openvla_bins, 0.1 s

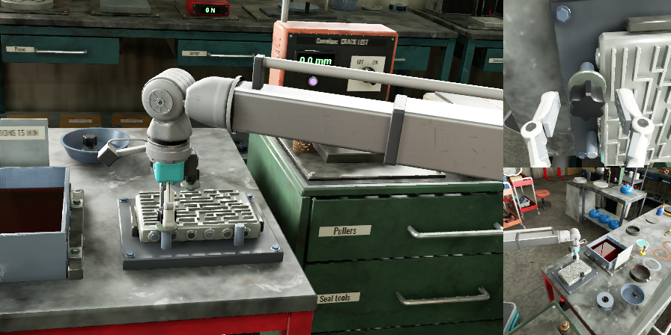R -134 73 1059, -8 92 39, -21 -39 89, 47. Camera 549, 8 -92 -39

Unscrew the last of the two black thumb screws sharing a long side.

128 128 128 128 128 128 79
